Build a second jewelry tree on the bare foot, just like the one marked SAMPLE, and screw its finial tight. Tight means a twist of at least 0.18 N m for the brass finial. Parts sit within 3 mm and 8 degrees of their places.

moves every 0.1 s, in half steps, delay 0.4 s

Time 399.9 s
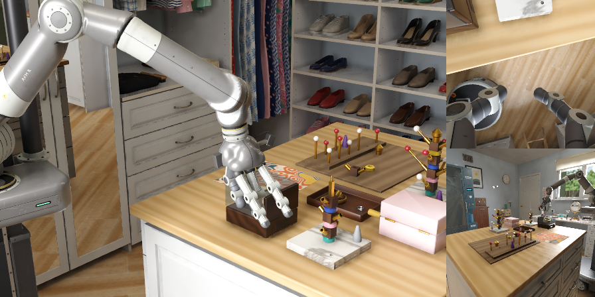C520 R509657585515599502547495412042t500466676i530624657m500532678r470623659e411545597

R498498498 B443503439
B440504434
B437504429
R498500498 B434505428
B432505426
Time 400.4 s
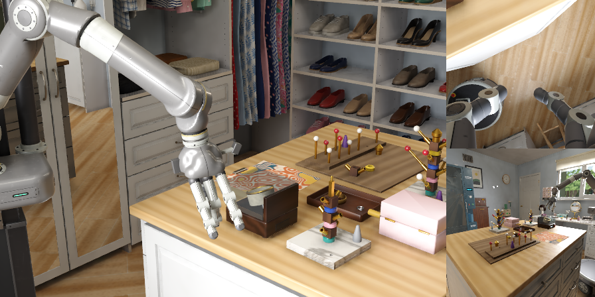C520 R485657574515599499527495404042t500466676i530624657m500532678r470623659e392545607

B431505425
B429505423
B428506420
B427506419
B427506421
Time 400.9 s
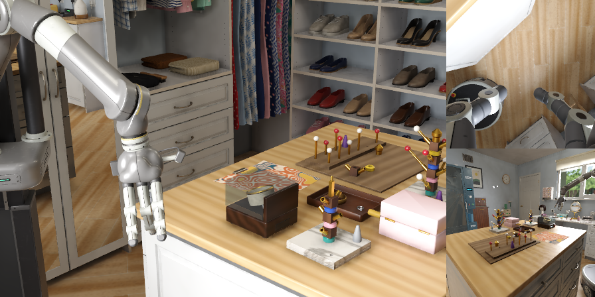C520 R447657569514599494495495400042t500466676i530624657m500532678r470623659e371545627

B428506422
B428506421
B429506423
B431506425
B433505428
